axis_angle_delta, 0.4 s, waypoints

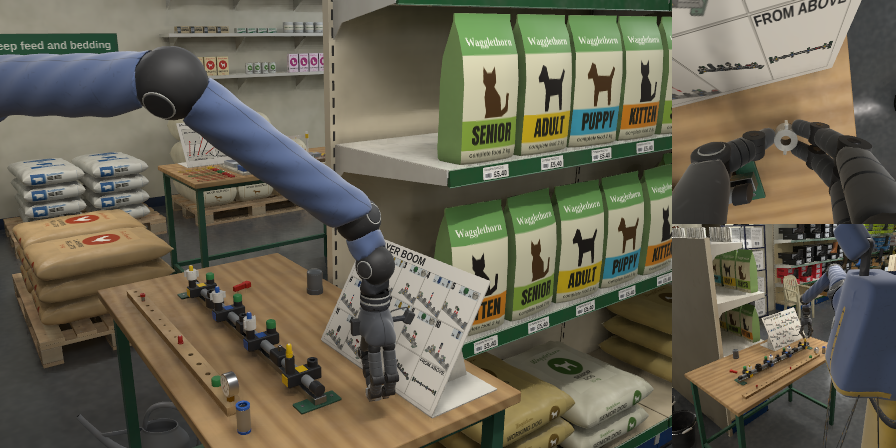R 176 -1117 908, 0 0 -100, -87 -50 0, 19, tips 0 -22 176, 15 19 178, -15 20 178. Base. Camera -946 -1317 1584, 93 23 -28, 24 -97 -1

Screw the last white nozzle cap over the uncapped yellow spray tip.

position: -0.1 0.1 7.1; rotation: 0.69 0.71 -0.16 0.2; gripper: 0.4; thumb: 0.0 1.2 -0.4; index: 0.0 -1.0 -0.3; middle: 0.0 -1.0 -0.3
